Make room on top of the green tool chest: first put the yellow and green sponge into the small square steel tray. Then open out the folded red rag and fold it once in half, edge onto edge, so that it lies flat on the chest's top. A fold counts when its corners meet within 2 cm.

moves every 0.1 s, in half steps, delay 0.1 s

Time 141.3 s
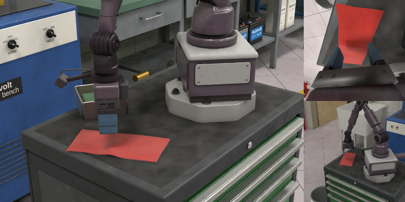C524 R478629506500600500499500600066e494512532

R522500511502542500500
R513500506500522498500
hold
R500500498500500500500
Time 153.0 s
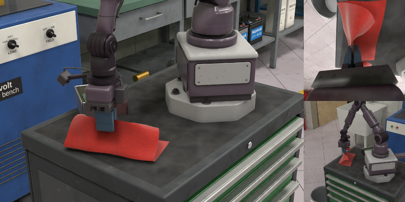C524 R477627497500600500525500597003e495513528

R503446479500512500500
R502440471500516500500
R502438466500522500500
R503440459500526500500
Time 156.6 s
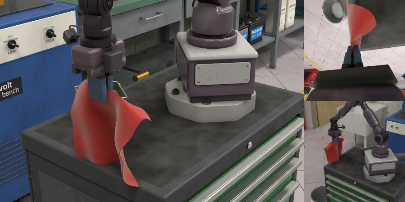C524 R477601478500600500563500577003e508504527

hold
hold
hold
hold
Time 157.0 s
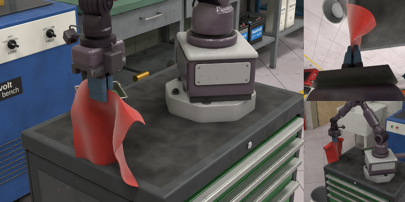C524 R477601478500600500563500577003e508504527

hold
hold
hold
hold
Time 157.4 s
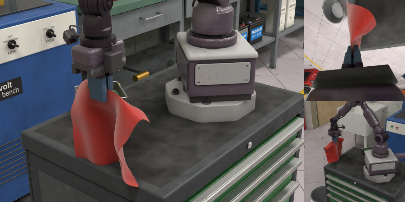C524 R477601478500600500563500577003e508504527

hold
hold
hold
hold
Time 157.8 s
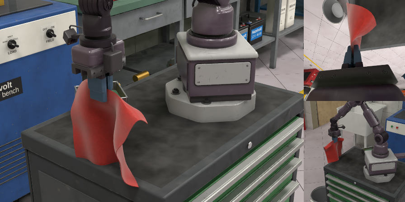C524 R477601478500600500563500577003e508504527

hold
hold
hold
hold
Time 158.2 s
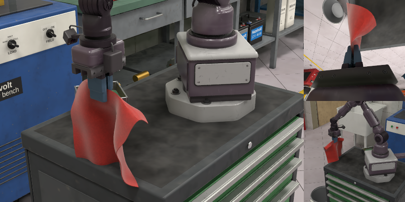C524 R477601478500600500563500577003e508504527

hold
hold
hold
hold
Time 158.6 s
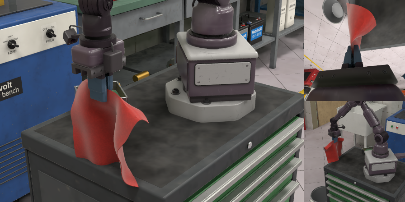C524 R477601478500600500563500577003e508504527

hold
hold
hold
hold
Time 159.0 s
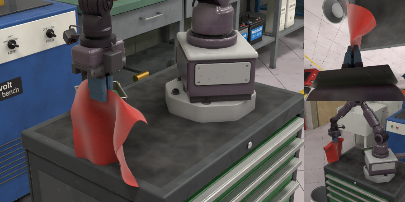C524 R477601478500600500563500577003e508504527

hold
hold
hold
hold
hold
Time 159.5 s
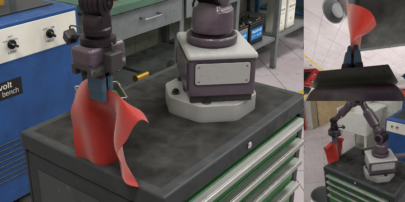C524 R477601478500600500563500577003e508504527

hold
hold
hold
hold
hold
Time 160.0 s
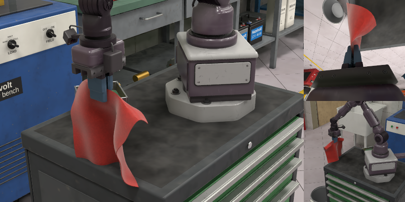C524 R477601478500600500563500577003e508504527

hold
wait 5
R519504526
R541508553
R556518572
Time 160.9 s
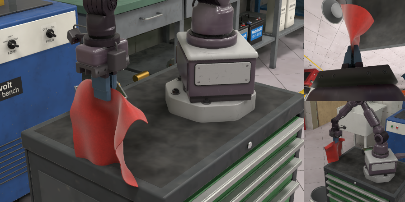C524 R480601482500600500563500577003e509503528

R565530580
R570548588
R570564588
R563576581
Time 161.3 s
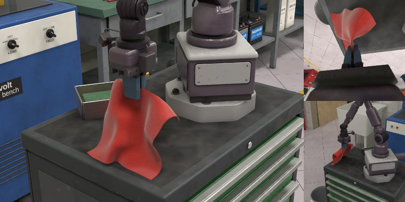C524 R494610500500600500563500577003e515498534

R558582573
R550582562
R541578551
R529568537
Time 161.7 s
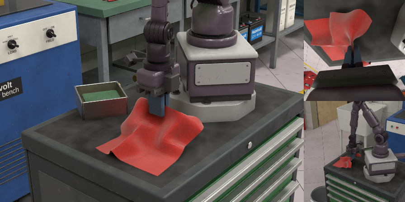C524 R506628514500600500563500577003e513503525

R519556526
R512540517
R507526509
R502514504
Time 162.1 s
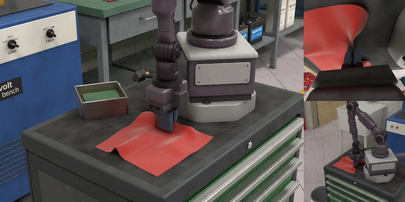C524 R511639520500600500563500577003e509515513

R502508500
hold
hold
hold
R500504500
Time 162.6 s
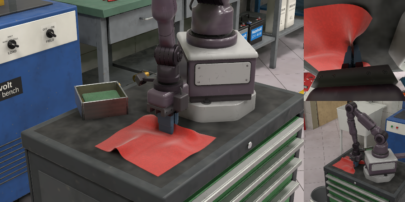C524 R511640520500600500563500577003e509517511

R500508500
R500508500
R500506500500500500515
R498506502502500498500
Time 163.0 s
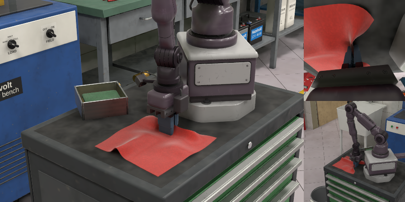C524 R511641520500600500563500577004e508518510

R498504502504500498520
R496504501
R494506499502500498515
R490506497
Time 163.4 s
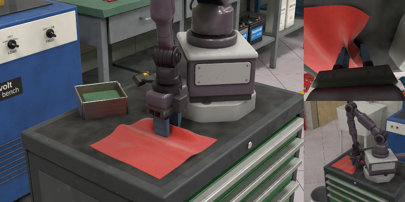C524 R510641520501600501563498577041e508518511

R490506497500500500514
R490506497
R492504497
R494498497502500500503
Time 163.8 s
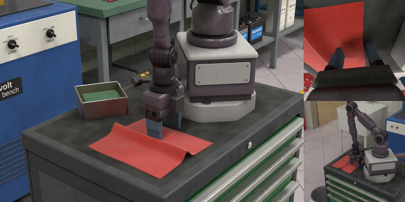C524 R508641519501600501563499577061e506518512

R496494499
R498494500
hold
hold
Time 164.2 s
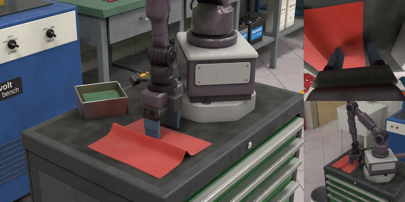C524 R508640519501600502563498577064e506517513

hold
R495470495498500500500
R490444483
R476442457498500502500
R461452430
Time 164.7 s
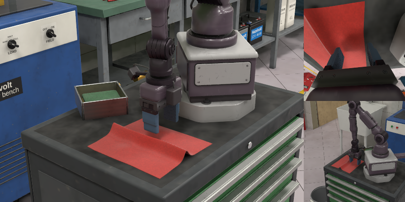C524 R507634518501600501563499577064e508510518

R461468428
R471482443e487500510
R484492470e489502505
hold
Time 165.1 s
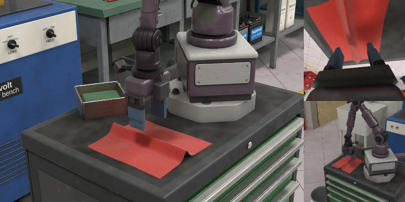C524 R499627504500600501563500578064e509506523

hold
hold
R506526501500500500482
R510550503500500500474
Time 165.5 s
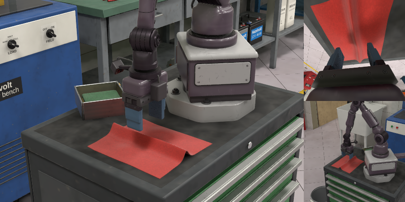C524 R498626503500600500563500577064e509506523

R511556505
R509550505
R504538503
R502528502
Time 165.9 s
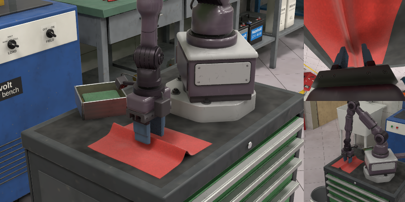C524 R500637503500600500563500578038e507515515

R502518500
R500512500500500500509
hold
hold
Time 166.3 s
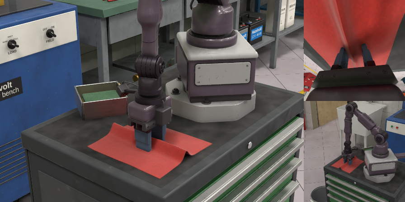C524 R500641504500600500563500577045e506518512

hold
R502506500500500500510
hold
R500506500500500500510
